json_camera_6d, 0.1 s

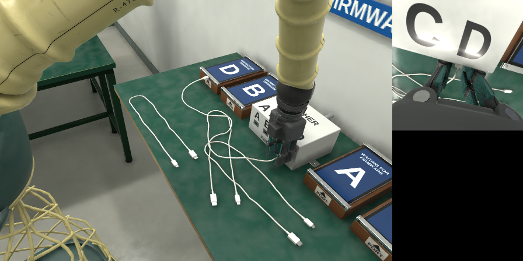R 238 68 861, 2 74 68, 47 59 -66, 27. Base. Camera 1503, 0 -74 -67
{"arm": {"position": [0.238, 0.068, 0.861], "rotation": [0.884, -0.331, 0.330, 0.467, 0.591, -0.658], "gripper": 0.027}, "base": [0.000, 0.000, 0.000]}

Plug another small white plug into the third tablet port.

{"arm": {"position": [0.236, 0.066, 0.858], "rotation": [0.884, -0.330, 0.331, 0.467, 0.591, -0.658], "gripper": 0.027}, "base": [0.000, 0.000, 0.000]}
